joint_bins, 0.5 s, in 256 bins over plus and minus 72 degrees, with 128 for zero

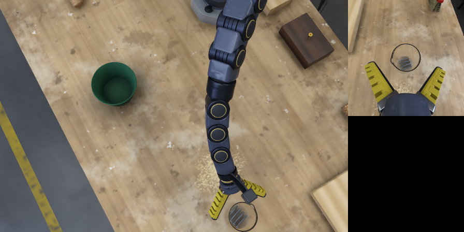R joints -49 22 33 14 54 8 74, 591 181 105, 59 49 -65, 63 -78 -1, 88. Camera 639 35 1021, -24 -7 -97, -26 97 0

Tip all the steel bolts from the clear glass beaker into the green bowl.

129 136 121 124 151 131 129 255
